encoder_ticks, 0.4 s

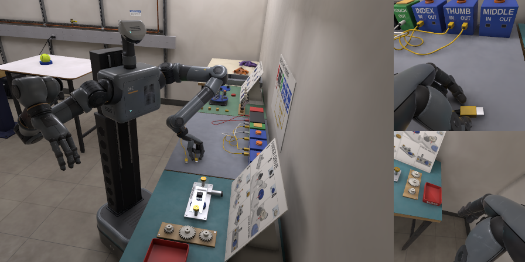R joints -19 64 60 123 83 -99 7, 370 -526 316, 0 0 -100, 100 0 0, 96, tips 17 -13 122, 29 106 123, 6 107 125, -18 107 121. L joints 87 49 -109 130 -139 87 6, 407 110 14, 39 -31 -87, -45 -89 12, 11, tips 17 -27 123, 25 -66 124, 6 -44 75, -13 -41 67. Torso joints 618. Base. Camera 1128 -827 789, -54 70 -46, 78 63 4
1833,2774,2730,3450,2990,922,2126,96,17,-13,122,29,106,123,6,107,125,-18,107,121,3042,2600,809,3523,461,3040,2117,11,17,-27,123,25,-66,124,6,-44,75,-13,-41,67,618,0,0,2048

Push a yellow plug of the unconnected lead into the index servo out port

1833,2775,2729,3450,2989,922,2127,96,17,-13,122,29,106,124,6,107,125,-18,107,121,3039,2598,807,3521,459,3037,2117,0,18,-38,121,25,-56,122,6,-44,72,-13,-41,64,618,0,0,2048
